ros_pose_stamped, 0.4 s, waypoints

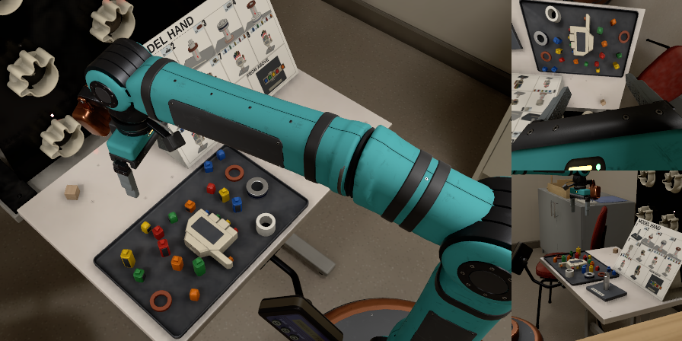R 591 -36 285, 0 0 -100, -4 100 0, 101. Camera 155 405 1089, 26 -52 -81, -90 -44 -1
pose: {position: {x: 0.5906, y: -0.0364, z: 0.2853}, orientation: {x: 0.021, y: -1.000, z: 0.000, w: 0.001}}
gripper: {position: 0.1007}

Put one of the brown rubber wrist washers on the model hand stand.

pose: {position: {x: 0.5700, y: 0.0137, z: 0.2098}, orientation: {x: 0.139, y: -0.990, z: 0.000, w: -0.002}}
gripper: {position: 0.0847}
